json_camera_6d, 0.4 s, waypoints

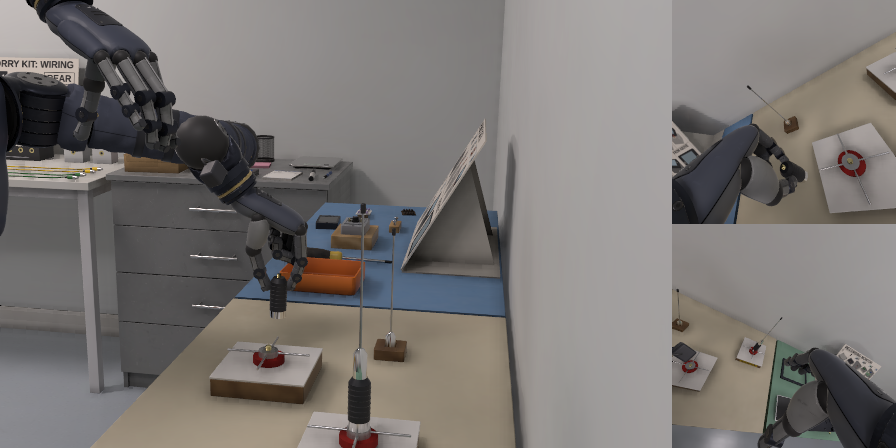R -223 -96 837, -1 97 23, 89 11 -43, 96, tips 15 -12 123, 21 106 124, 4 106 125, -13 107 122, -28 104 102. L -80 81 1125, -2 97 23, -99 1 -11, 10, tips 15 -29 124, 15 -63 125, 7 -45 63, -10 -43 56, -22 -42 50. Camera 450, 1 -97 -23
{"right": {"position": [-0.223, -0.096, 0.837], "rotation": [0.448, -0.199, 0.871, 0.894, 0.114, -0.434], "gripper": 0.096, "thumb": [0.015, -0.012, 0.123], "index": [0.021, 0.106, 0.124], "middle": [0.004, 0.106, 0.125], "ring": [-0.013, 0.107, 0.122], "little": [-0.028, 0.104, 0.102]}, "left": {"position": [-0.080, 0.081, 1.125], "rotation": [0.109, 0.230, -0.967, -0.994, 0.009, -0.110], "gripper": 0.010, "thumb": [0.015, -0.029, 0.124], "index": [0.015, -0.063, 0.125], "middle": [0.007, -0.045, 0.063], "ring": [-0.010, -0.043, 0.056], "little": [-0.022, -0.042, 0.050]}}

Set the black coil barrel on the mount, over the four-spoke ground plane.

{"right": {"position": [-0.223, -0.096, 0.837], "rotation": [0.448, -0.201, 0.871, 0.894, 0.114, -0.433], "gripper": 0.096, "thumb": [0.015, -0.012, 0.123], "index": [0.021, 0.106, 0.124], "middle": [0.004, 0.106, 0.125], "ring": [-0.013, 0.107, 0.122], "little": [-0.028, 0.104, 0.102]}, "left": {"position": [-0.088, 0.097, 1.055], "rotation": [0.290, 0.228, -0.929, -0.957, 0.056, -0.285], "gripper": 0.000, "thumb": [0.017, -0.044, 0.120], "index": [0.017, -0.049, 0.121], "middle": [0.007, -0.045, 0.063], "ring": [-0.010, -0.044, 0.055], "little": [-0.022, -0.042, 0.050]}}
